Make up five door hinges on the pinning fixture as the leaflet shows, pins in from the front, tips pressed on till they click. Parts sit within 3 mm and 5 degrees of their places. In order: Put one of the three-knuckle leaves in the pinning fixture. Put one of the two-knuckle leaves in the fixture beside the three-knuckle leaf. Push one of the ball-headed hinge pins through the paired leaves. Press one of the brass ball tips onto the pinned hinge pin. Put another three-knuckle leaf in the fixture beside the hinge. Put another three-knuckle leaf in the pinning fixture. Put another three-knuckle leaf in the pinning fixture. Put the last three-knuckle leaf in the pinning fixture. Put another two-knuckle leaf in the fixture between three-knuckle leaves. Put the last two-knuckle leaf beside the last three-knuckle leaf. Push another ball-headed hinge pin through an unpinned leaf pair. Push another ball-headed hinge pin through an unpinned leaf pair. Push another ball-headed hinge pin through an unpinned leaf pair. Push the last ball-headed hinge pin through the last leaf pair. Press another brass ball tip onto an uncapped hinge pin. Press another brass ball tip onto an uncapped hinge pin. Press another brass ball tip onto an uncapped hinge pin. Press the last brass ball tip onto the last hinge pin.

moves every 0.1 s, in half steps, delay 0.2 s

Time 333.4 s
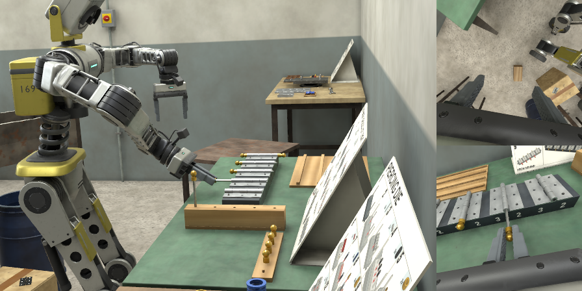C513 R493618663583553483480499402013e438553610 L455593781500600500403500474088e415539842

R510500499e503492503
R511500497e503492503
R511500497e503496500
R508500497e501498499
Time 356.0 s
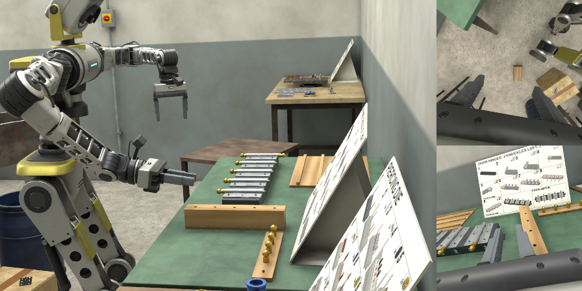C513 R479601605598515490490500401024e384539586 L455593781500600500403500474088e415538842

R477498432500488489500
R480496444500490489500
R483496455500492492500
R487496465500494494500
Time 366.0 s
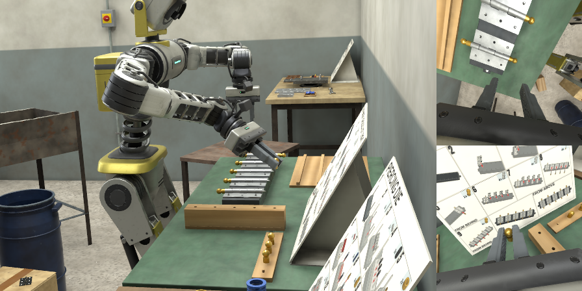C513 R533593609567561458445503416013e451541579 L517595740500600500400500507036e517543812

R506494557519508527500 L490502476500506500500
R503494557519508527500 L489502475500506500495
R506494557519508527500 L487504476500506500500
R506492559520508528500 L487504476500506500494
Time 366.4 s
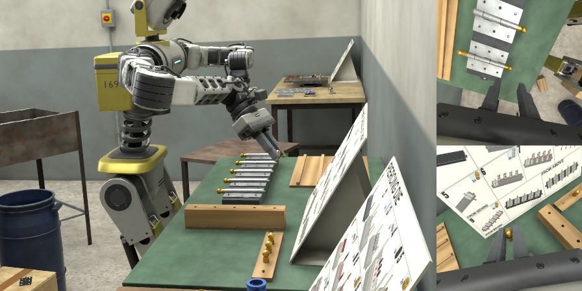C513 R534592621550579464440502420013e466541582 L514596734500600500401500512025e522543806

R505492561520506528500 L489504475500506500500
R506494562519504527500 L487504473500504500495
R509500562516496527500 L487506473499504501500
R510504564516488527500 L489506475499504501496
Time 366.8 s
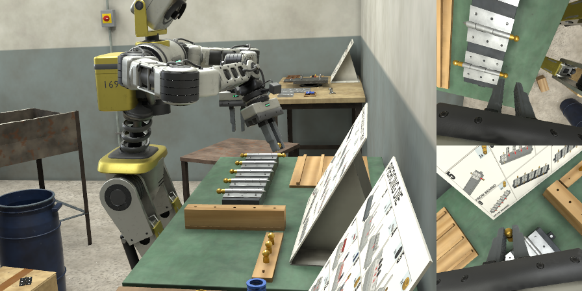C513 R536590635530592475436500423013e480539588 L512596729500600500401500516014e526545799

R509506562514484525500 L490508476500504500500
R507508561511482525500 L490508476500504500500
R506506559511482525500 L490510476
R507506561513482524500 L490512479500502500500
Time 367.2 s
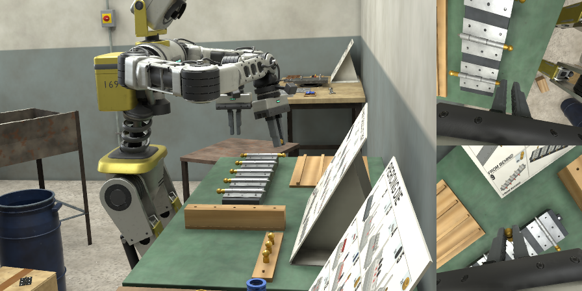C513 R538591648513598487445496417013e491540596 L509598723500600500402500519010e529546792

R507506561513482524500 L490514479
R506504559513482524500e540502545 L491514477500500500497
R506502559513482524500 L491514477
R507502561513482524500 L489514480499500499495
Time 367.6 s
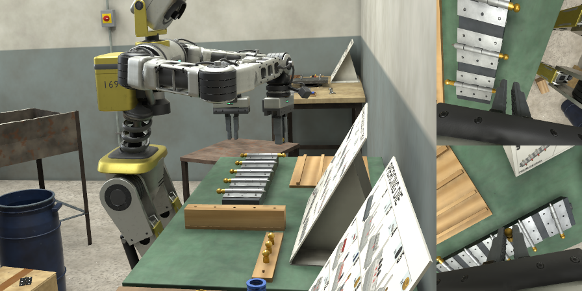C513 R539592662495600497458495409013e500542605 L507601718500600500402500519005e532549786

R508508566511482525500 L490518482
R509514571513484524500 L491518480
R513524578511486520500 L494520483
R518534585509490514500 L496524487
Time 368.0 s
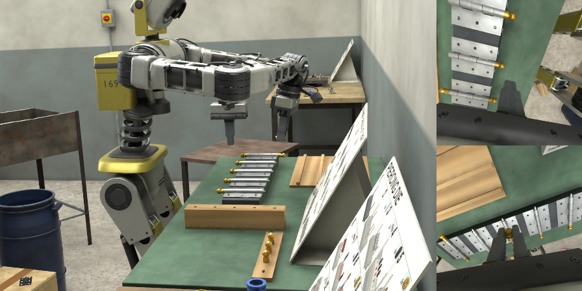C513 R541595679473596506472498404013e509545618 L505605713500600500402500519000e533552780

R516542589506492511500 L494526492
R513544583503494508500 L497526494
R509552565503496506500e512518571 L499524496
R503556545503496503500 L501520496
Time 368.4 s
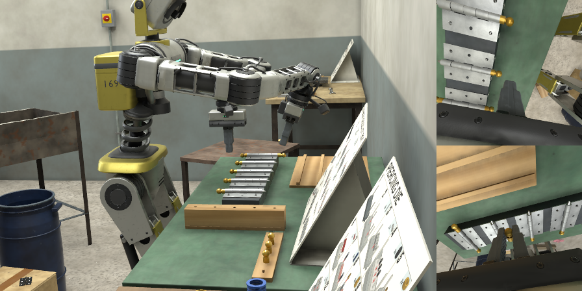C513 R545604697464593507479500402013e515550638 L504611712500600500402500519000e532555778

R500550525 L500516497
R500538514 L499512499
R500522506 L500508500
hold
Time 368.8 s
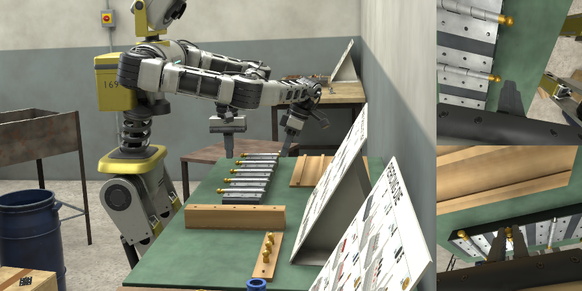C513 R545613702463593508480500402013e515554647 L504614711500600500402501519000e532557778

L500500500
hold
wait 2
R503504500 L500504500
R504508501 L500510500
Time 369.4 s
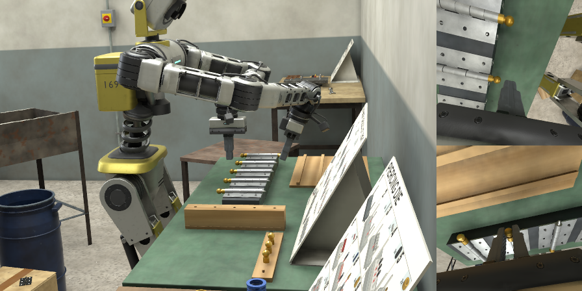C513 R545614703464593508480500402013e515555647 L504615711500600500402500519000e532558778

R501512501 L501514501501502501500
R499514501 L501516501
R500516503 L501518501
R501516501499500501500 L501518501
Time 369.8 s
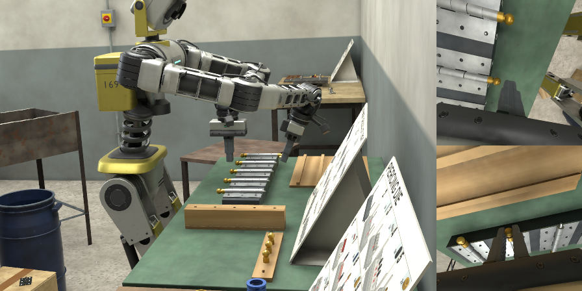C513 R545617703463593508480500402013e515556648 L504618711500600500402500520000e531559778

R501514501 L503514500
R501510501 L501510499
R499504501
hold
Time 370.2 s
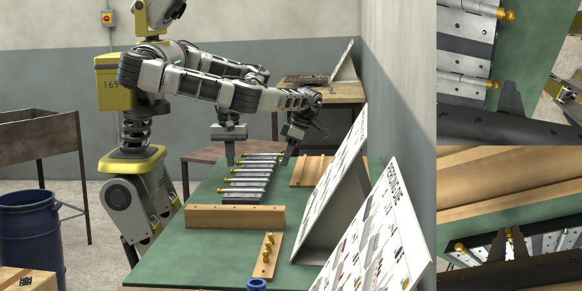C513 R545620703463593507480500402013e514557650 L505621711500600500402500520000e531560778

hold
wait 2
R499500499 L503500500
R497500497
R496500499 L506500500
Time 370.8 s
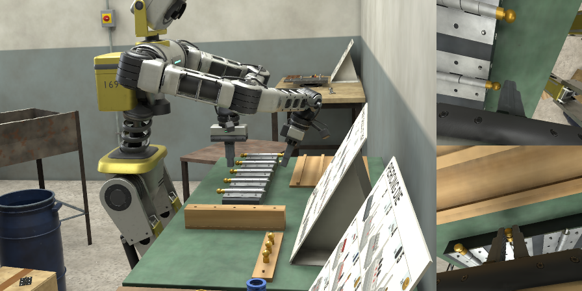C513 R545620703463593507480500402013e514557649 L505621711500600500402500520000e531560778

R496500501
R496500501 L504500499
R496500501 L504500499
R494500500
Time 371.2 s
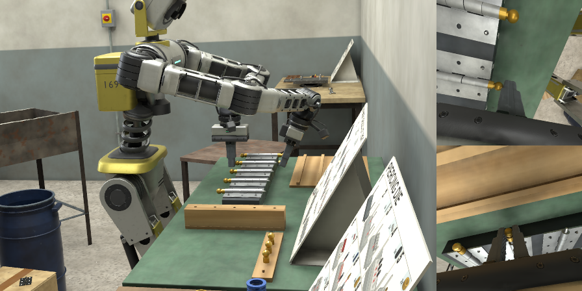C513 R544620703463593507480500402013e514558648 L506621711500600500402500520000e531560778

L503500500
hold
hold
R499500501
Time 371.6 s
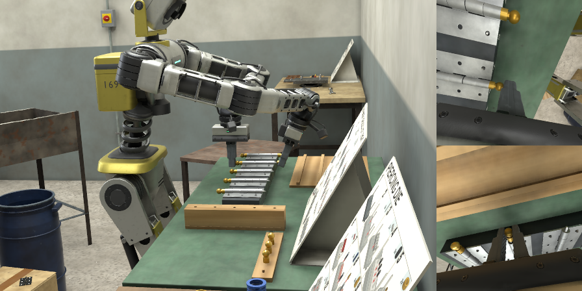C513 R543620703463593507480500402013e514558648 L506621711500600500402500520000e531560778

R497500503
R496500501
R496500501
R496500501
R496500501
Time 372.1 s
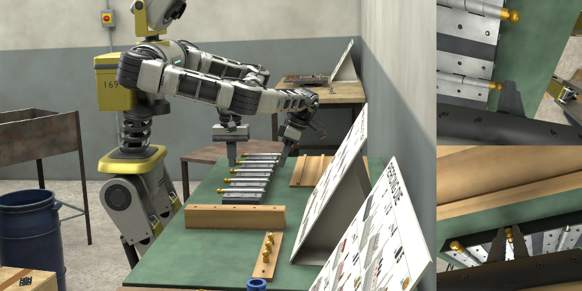C513 R542620704463593507480500402013e514558647 L506621711499600500402499520000e531560778

R494500500
hold
R497500500
R496498501
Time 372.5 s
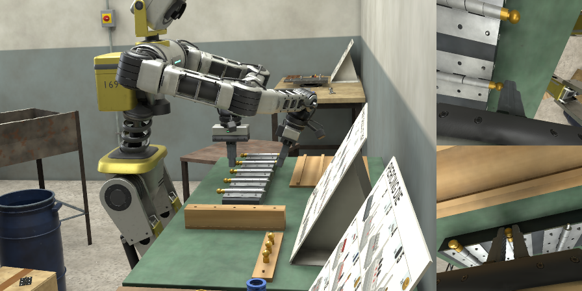C513 R542620704463593507480500402013e514558647 L506621711499600500402499520000e531560778

R496498501
R496500501
R496500501
R493500501
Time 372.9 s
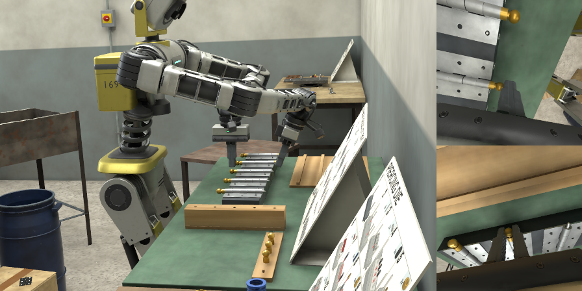C513 R541620704463593507480500402013e514558646 L506621711499600500402499520000e531560778

hold
R500500500500500500500 L500500500500500500500
hold
hold
hold
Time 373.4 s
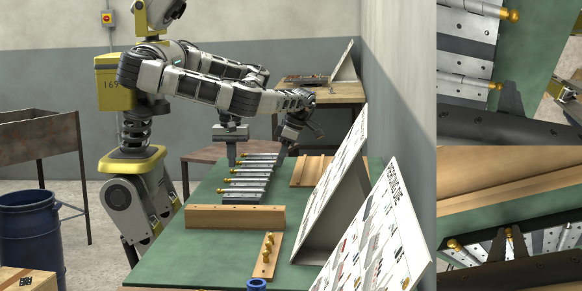C513 R541620704463593507480500402013e514558646 L506621711499600500402499520000e531560779

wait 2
R501500501501498501500
R503500500
R504498499
R504498499
R507498499
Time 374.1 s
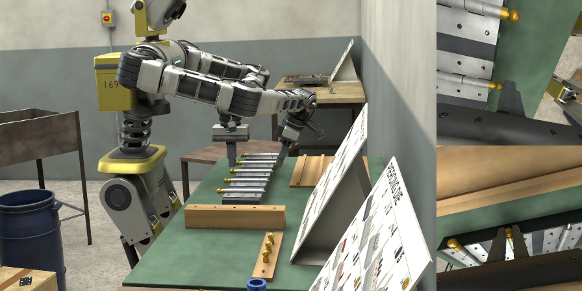C513 R541620704463592508481500402013e514559647 L506621711499600500402499520000e531560779

hold
hold
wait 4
R504498499499502499515 L496500501
R503498497499502499511 L493500501
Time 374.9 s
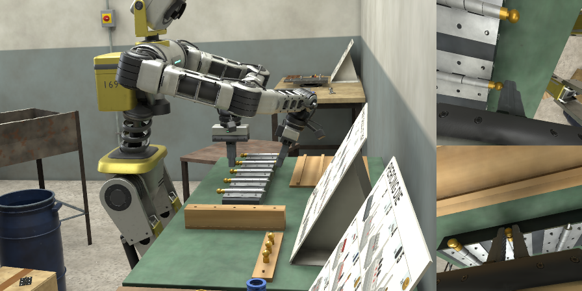C513 R541620704462592507481500402013e514559647 L506621711499600500402499520000e531560779

R500500500
hold
hold
R500500500500500500506
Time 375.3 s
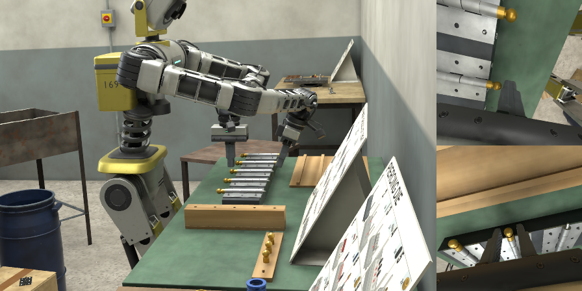C513 R542619704463593507480500402028e514558647 L505621711499600500402499520000e531560778

hold
hold
hold
R501476499
R504452496501500499500
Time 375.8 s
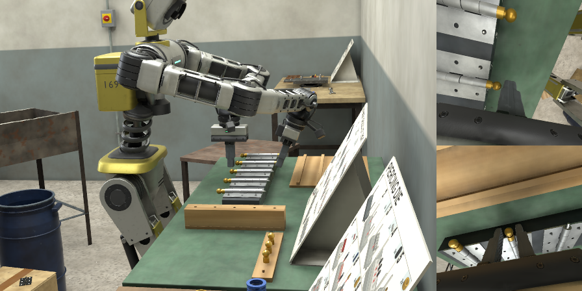C513 R542619704463593507480500402024e514558647 L505621711499600500402499520000e531560778

R504434484500502497500
R503430466499502496500
R500446438497504492500
R494466415494506489500e485474412
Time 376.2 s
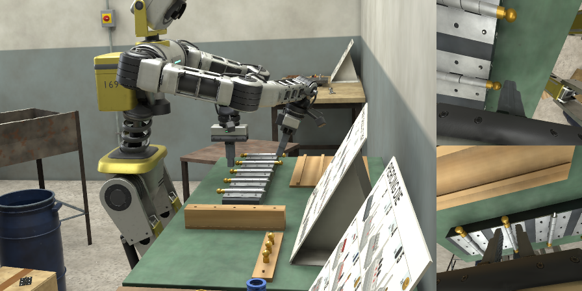C513 R542606700465593507479500402024e515553641 L505621711499600500402499520000e531560778

R491476404493508487500 L500500500
R488480404493508487500
R487482405493508487500
R487480405493508487500
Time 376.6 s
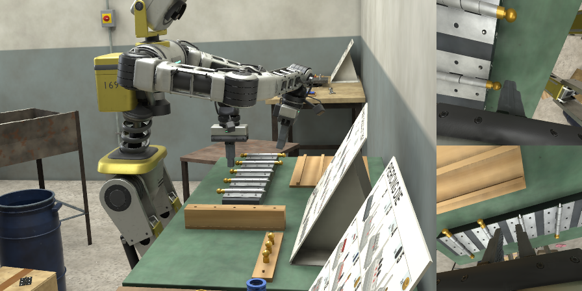C513 R540600680475597505473498404024e509548621 L505621711499600500402499520000e531560779

R487478405493508487500
R485480404491508486500
R485484404490508485500e442478431
R487486403489510483500e437476435
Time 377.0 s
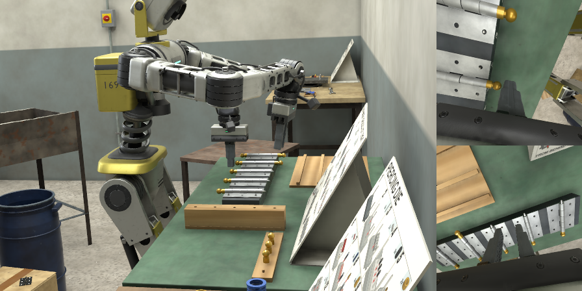C513 R537596659486599500467496406024e498545604 L505621711499600500402499520000e531560779

R488492407487512479500
R487498411487514476500
R488498415487516473500
R487498417487516473500
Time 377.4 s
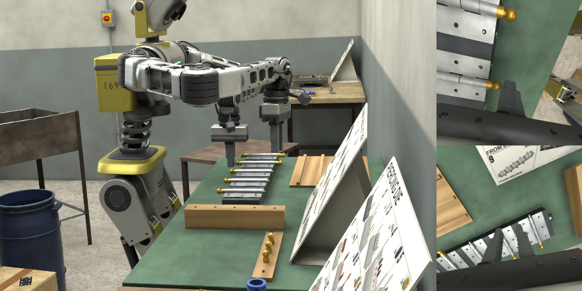C513 R534594636504599491456494410024e483541590 L505621711499600500402499520000e531561779

R485500418486516475500
R485500415484516473500
R482498415484516473500
R481498417486516475500
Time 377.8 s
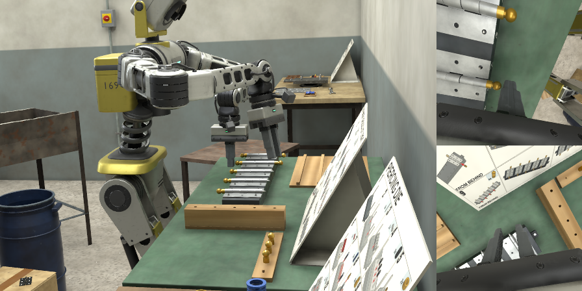C513 R531593617523595478444495417024e466541582 L505621711499600500402499520000e531561779

R482498418487514473500
R485498418486514472500
R485500421484510473500
R490504425483506472500
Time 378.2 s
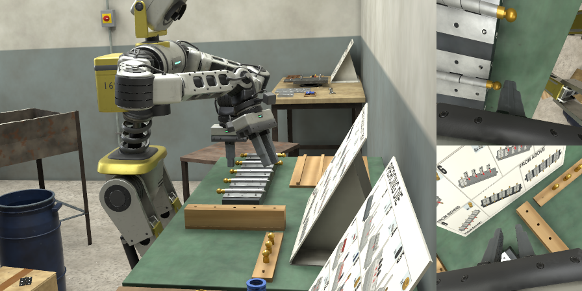C513 R527593599539585465435499424024e448540578 L505621711499600500402499520000e531561779

R492508434483500472500
R493512445481492473500
R491512449479488473500
R491512452479488473500
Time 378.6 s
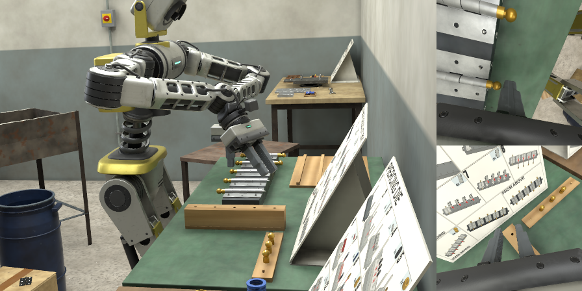C513 R525595586554572456436502424024e433537579 L505621711499600500402499520000e531561779

R491512452480490475500
R493512451480490475500
R491514452480486475500
R487516453483484475500
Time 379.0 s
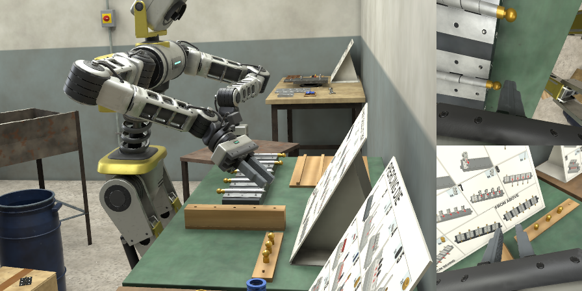C513 R523598574572550452444501417024e425535581 L505621711499600500402499520000e531561779

R484528453487478482500
R481540453493472490500
R480550461497472494500
R480554469499474499500
